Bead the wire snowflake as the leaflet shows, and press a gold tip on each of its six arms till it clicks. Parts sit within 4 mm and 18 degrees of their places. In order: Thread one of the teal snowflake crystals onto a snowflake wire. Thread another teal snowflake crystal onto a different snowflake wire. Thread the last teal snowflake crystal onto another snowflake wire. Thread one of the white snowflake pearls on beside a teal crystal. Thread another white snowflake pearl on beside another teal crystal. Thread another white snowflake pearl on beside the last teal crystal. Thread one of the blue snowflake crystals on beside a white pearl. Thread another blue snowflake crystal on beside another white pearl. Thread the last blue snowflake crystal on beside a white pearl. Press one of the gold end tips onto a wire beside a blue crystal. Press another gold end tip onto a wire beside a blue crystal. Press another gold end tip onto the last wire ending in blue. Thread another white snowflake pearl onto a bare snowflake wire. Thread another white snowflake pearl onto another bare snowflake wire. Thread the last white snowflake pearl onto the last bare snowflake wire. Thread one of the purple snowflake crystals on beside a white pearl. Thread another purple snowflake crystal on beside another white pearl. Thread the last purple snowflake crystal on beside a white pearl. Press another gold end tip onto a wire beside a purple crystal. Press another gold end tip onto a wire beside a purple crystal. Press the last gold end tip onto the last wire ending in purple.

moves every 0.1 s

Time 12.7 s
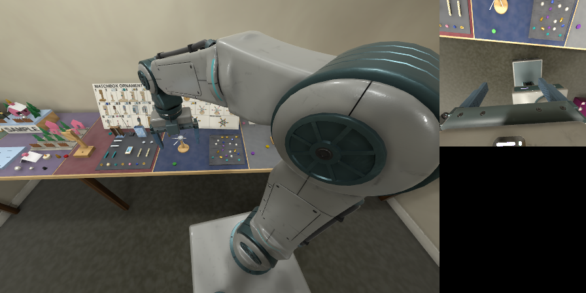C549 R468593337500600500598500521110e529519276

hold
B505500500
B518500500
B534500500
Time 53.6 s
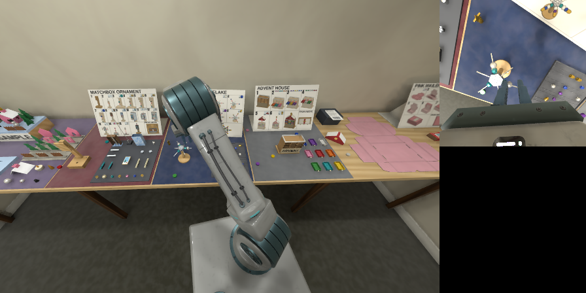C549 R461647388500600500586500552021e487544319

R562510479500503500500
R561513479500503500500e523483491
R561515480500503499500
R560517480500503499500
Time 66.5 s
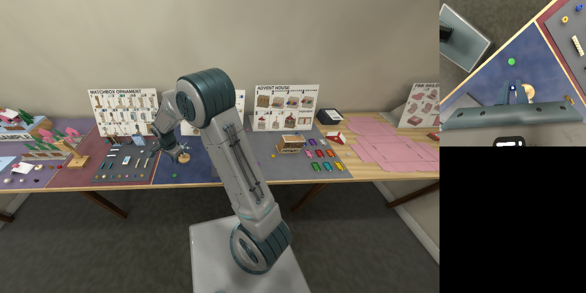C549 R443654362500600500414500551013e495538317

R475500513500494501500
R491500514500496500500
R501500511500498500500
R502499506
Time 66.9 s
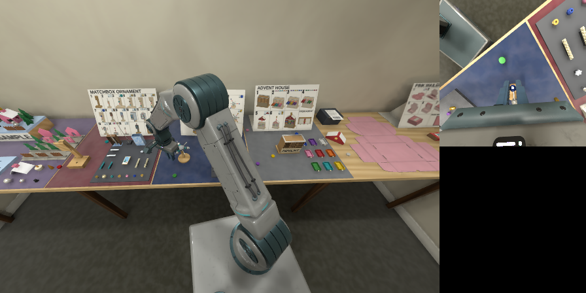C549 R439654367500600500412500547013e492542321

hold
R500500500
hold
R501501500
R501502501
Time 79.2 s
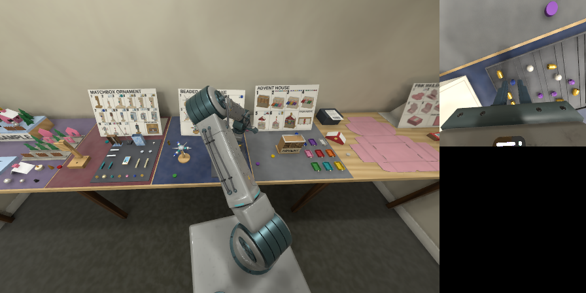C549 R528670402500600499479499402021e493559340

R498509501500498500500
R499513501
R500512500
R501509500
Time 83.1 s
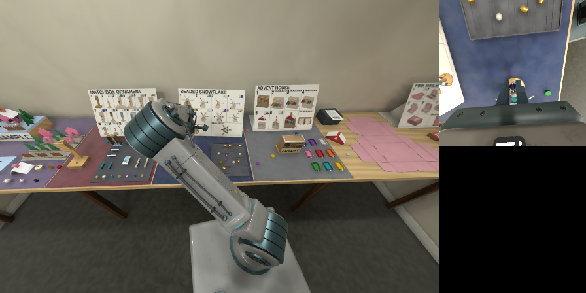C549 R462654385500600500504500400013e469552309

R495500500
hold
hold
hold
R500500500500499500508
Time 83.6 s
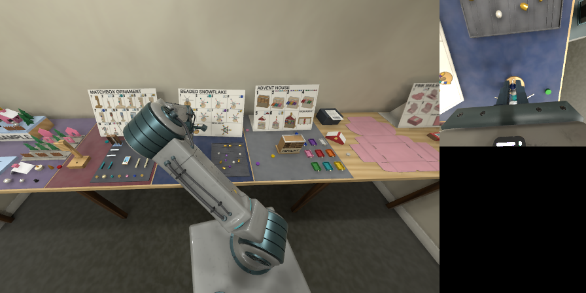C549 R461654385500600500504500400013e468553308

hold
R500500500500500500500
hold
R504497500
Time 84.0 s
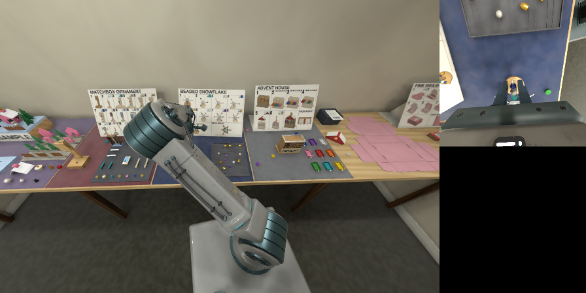C549 R461654385500600500504500400021e468553308

R511492500
R523490503
R537490508
R549496515
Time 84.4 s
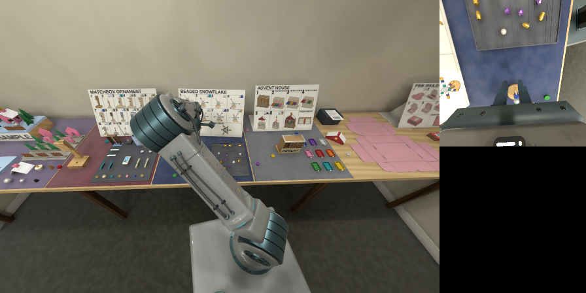C549 R473650387499600500504500400021e473549310

R556505521e516501525
R558514524
R557519525
R555522525
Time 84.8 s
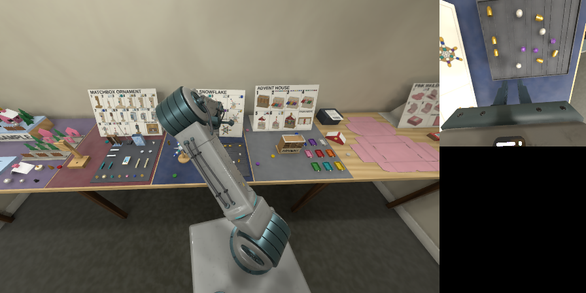C549 R497657398499600499504500400021e480551323

R552523525
R546523522
R538521518
R528516512
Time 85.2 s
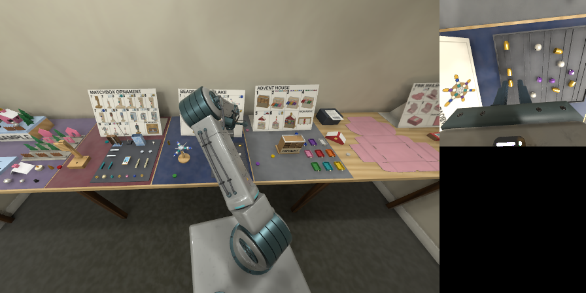C549 R516666406499600499504499400021e489558337

R517511507
R509507504
hold
hold
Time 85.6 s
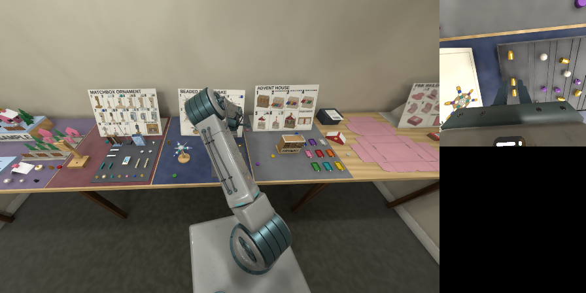C549 R519669408499600499504499400021e492561341

hold
hold
R500503499
R500507498e496506502
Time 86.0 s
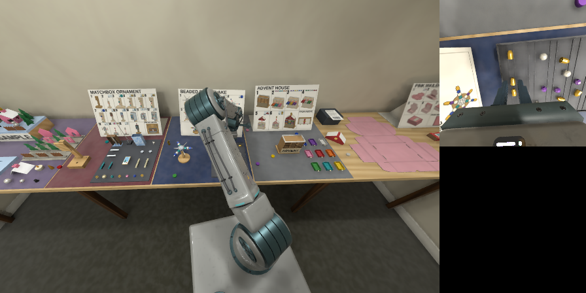C549 R519670408499600500504500400021e491561341

R500512498e496508503
R500513499
R500511500
R500507500
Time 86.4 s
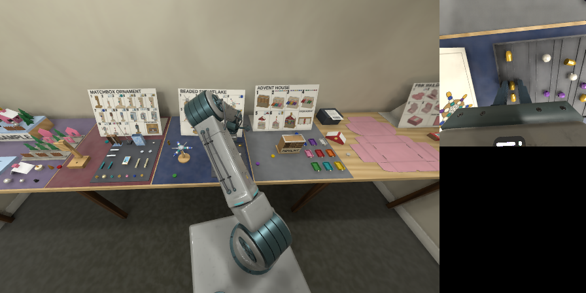C549 R519674407499600500504500400021e490564342

R500504500
hold
hold
hold
R500499500500500500488
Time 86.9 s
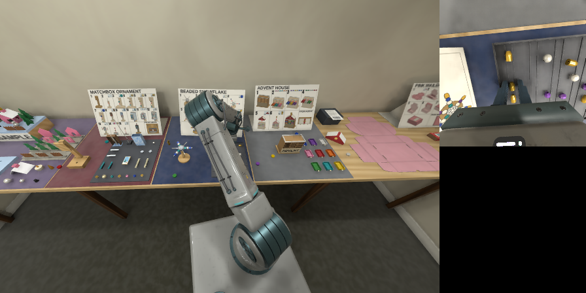C549 R519675407499600500504500400021e490564343

hold
hold
hold
R500496500
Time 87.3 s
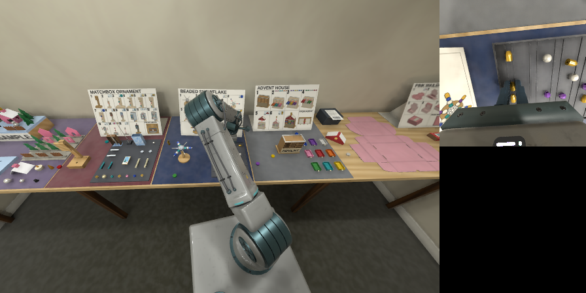C549 R519675407499600500504500400012e490564343

R500488500
R494480497
R482473490
R468472483
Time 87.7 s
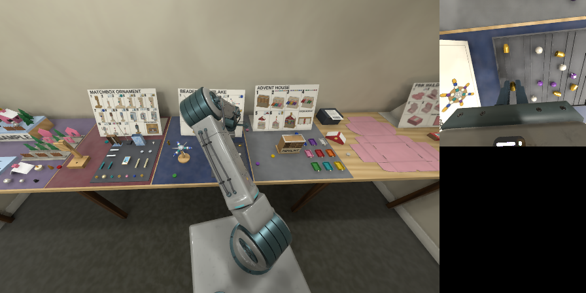C549 R514666405499600500504500400012e489559338

R456475477
R448481474
R445484473e475488464
R445487474
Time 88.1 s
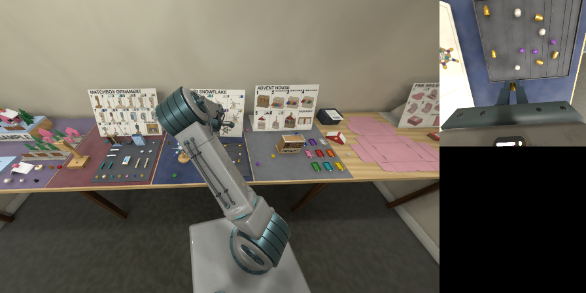C549 R492658394500600500504500400012e480552323

R447490476
R452492481
R459495486
R469497491
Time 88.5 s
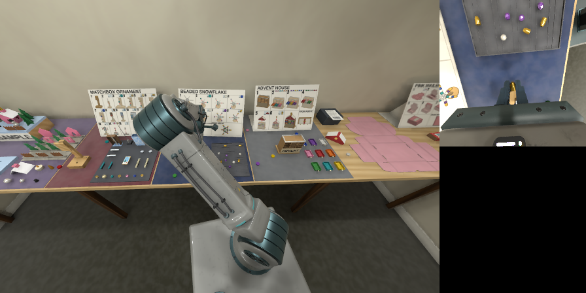C549 R473655386500600500504500400012e473550312

R480499495
R489500498
R495500500
hold
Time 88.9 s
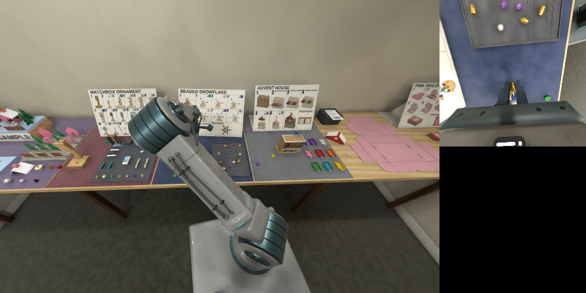C549 R469654385500600500504500400012e471550310

hold
hold
R499500500
R497500500
R495500500
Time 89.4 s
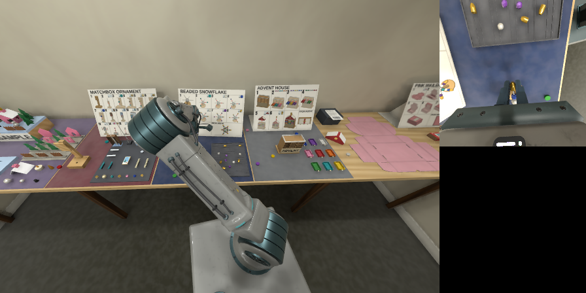C549 R468654385500600500504500400012e471551310

R494500500
R494500500
R494500500
R494499500
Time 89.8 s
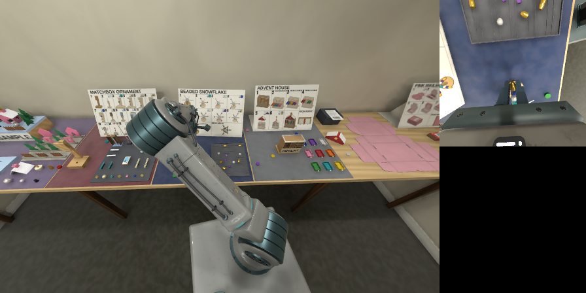C549 R465654385500600500504500400012e470551309

R496500500
R497500500
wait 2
R499500501
R500500501
hold
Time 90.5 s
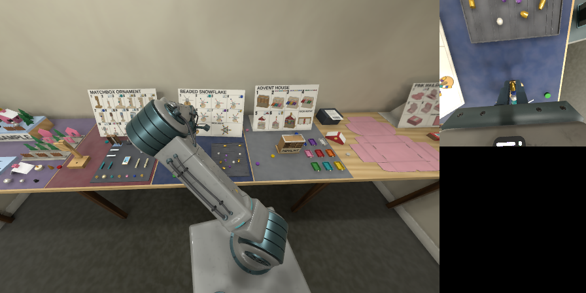C549 R465654385500600499504499400012e470552309

R501500501
hold
hold
R500500500500500500515
R500500500500500500508
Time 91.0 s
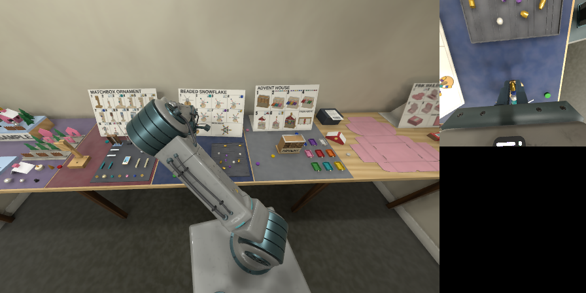C549 R465654385500600500504500400014e470551309

hold
hold
R504497500
R510493501
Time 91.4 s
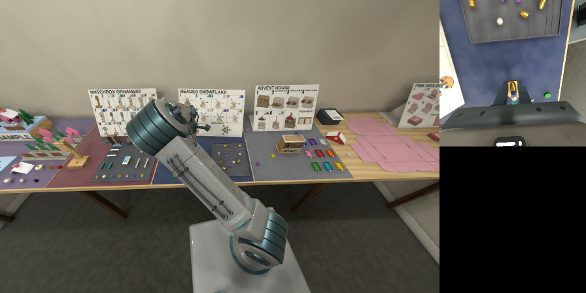C549 R466654385500600500504500400020e470551309

R523489503e508493501
R537488506
R549492511
R556500516
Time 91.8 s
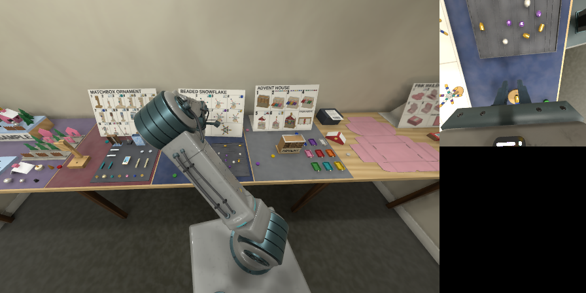C549 R480650388500600500504500400020e476547312

R559508519
R558513521
R558515522e518511533
R557518521
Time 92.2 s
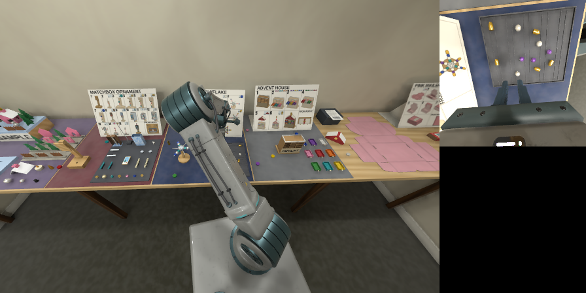C549 R505655397500600499504499400020e485550325

R554520521
R552521520
R546521518
R537519514
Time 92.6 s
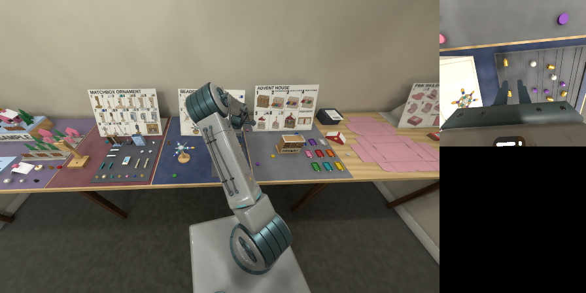C549 R527664405499600499504499400020e495557339

R527515510
R517511506
R509506503
R503502501
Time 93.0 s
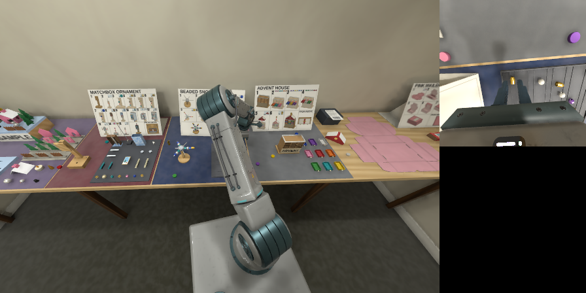C549 R535669408500600499504499400020e500561345

R501500500
R500500500
hold
R500502500
R500505499
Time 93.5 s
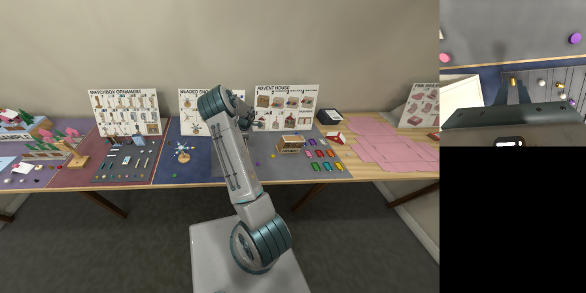C549 R535669409500600499504499400020e500561345

R500510499
R500513500
R501513500
R501509500e497507503
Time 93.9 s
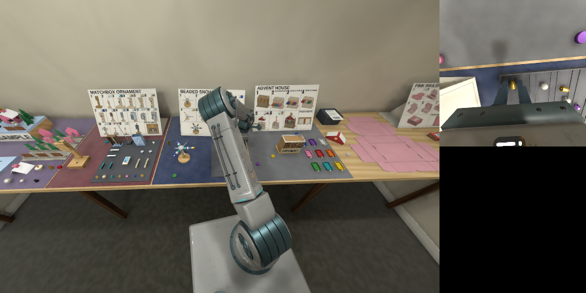C549 R535674408500600499504499400020e500563347

R500505500
hold
hold
hold
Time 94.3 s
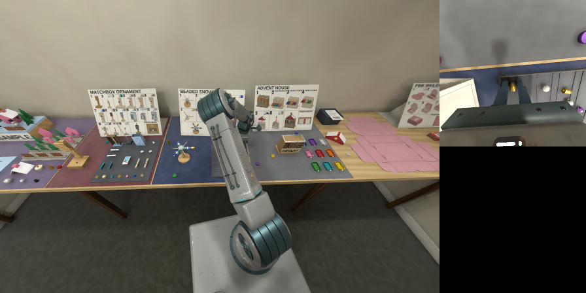C549 R535675408500600499504499400020e499565347

R500500499500500500489
hold
R500500500
hold
R500496500
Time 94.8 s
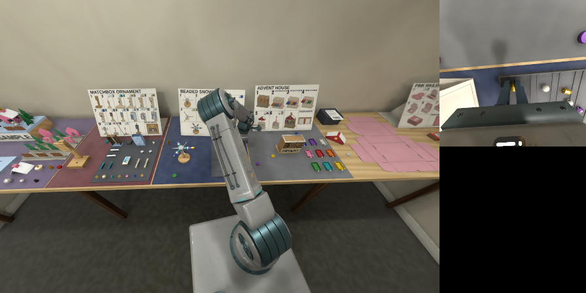C549 R535675408500600499504499400012e499565347

R500489500
R494480500500498500500
R482474502500493500500
R467473503500484500500
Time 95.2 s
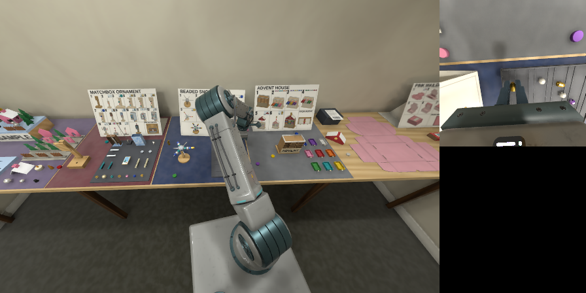C549 R532668409500600500509500400012e498560344

R453477504500476500500
R445482504500470500500
R441487504500467500500
R440489503500466500500
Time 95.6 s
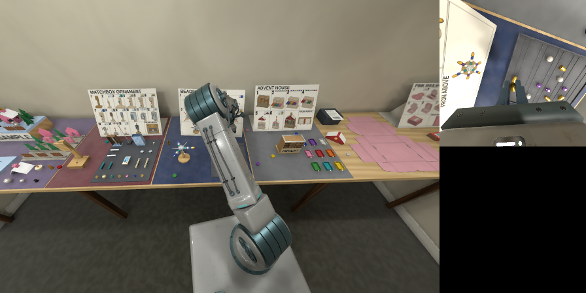C549 R510660410500600499548500412012e492556337

R440491503500466500500e482501489
R439493503500467500500
R439495502500467500500
R440495501500466501500
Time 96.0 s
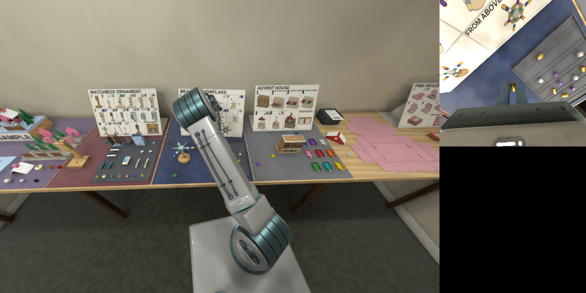C549 R484656411501600500585499447012e485557333

R440495500500466501500
R439497499500466500500
R439498498500467500500
R441498496500467501500
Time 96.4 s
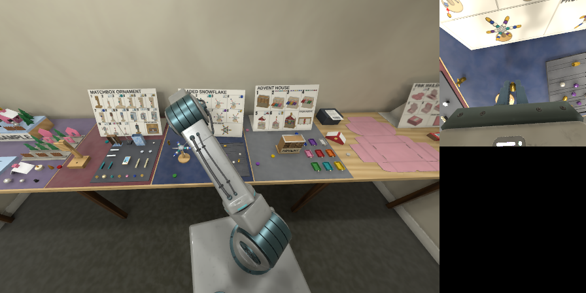C549 R458655411501600499600499494012e479562333

R445498493500466501500
R454498489501468500500e486510495
R467499485501472500500e488503492
R481500483500478501500
